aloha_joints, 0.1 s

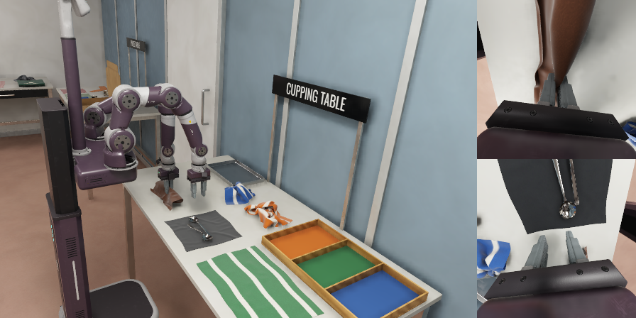R joints 5 12 64 81 1 22 -95, 393 -218 125, 0 1 -100, -100 1 0, 38. L joints -30 60 6 115 4 -1 -65, 346 24 46, 0 0 -100, 100 -1 0, 12. Torso joints 804. Base. Camera -288 -1559 885, 52 78 -36, 84 -53 6
[-0.525, 1.043, 0.105, 2.003, 0.075, -0.009, -1.126, 0.12, 0.089, 0.218, 1.116, 1.415, 0.014, 0.391, -1.664, 0.40, 0.804, 0.000, 0.000, 0.000]

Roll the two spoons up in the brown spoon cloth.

[-0.520, 1.036, 0.082, 2.019, 0.059, 0.004, -1.115, 0.06, 0.088, 0.217, 1.116, 1.415, 0.014, 0.391, -1.664, 0.40, 0.804, 0.000, 0.000, 0.000]
